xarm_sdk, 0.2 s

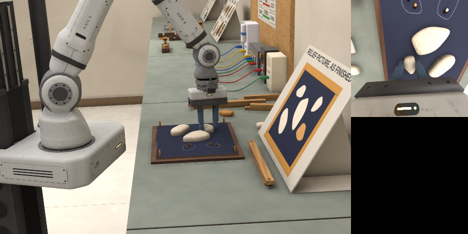R 439 193 25, 0 0 -100, -89 -45 0, 31. Camera 816 -1291 533, -29 91 -30, 95 29 -5
arm.set_servo_cartesian([438.5, 193.5, 24.9, 179.9, -0.1, -63.2])
arm.set_gripper_position(240)

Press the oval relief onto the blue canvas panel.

arm.set_servo_cartesian([438.6, 193.5, 24.6, 179.9, -0.1, -63.2])
arm.set_gripper_position(356)
